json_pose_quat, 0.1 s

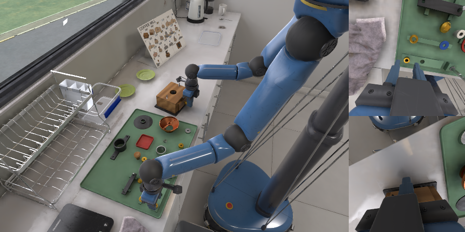R 505 21 896, 0 0 -100, -1 100 0, 0. L 335 590 913, 0 0 -100, 21 -98 0, 36. Base. Camera 91 845 1737, 37 -59 -71, -84 -54 1
{"right": {"position": [0.505, 0.021, 0.896], "rotation": [0.000, -0.005, 1.000, 0.000], "gripper": 0.000}, "left": {"position": [0.335, 0.590, 0.913], "rotation": [0.001, 0.994, 0.107, 0.002], "gripper": 0.036}, "base": [0.000, 0.000, 0.000]}

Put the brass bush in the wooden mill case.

{"right": {"position": [0.506, 0.021, 0.896], "rotation": [0.001, -0.005, 1.000, 0.000]}, "left": {"position": [0.336, 0.591, 0.908], "rotation": [-0.001, 0.994, 0.107, 0.003]}}
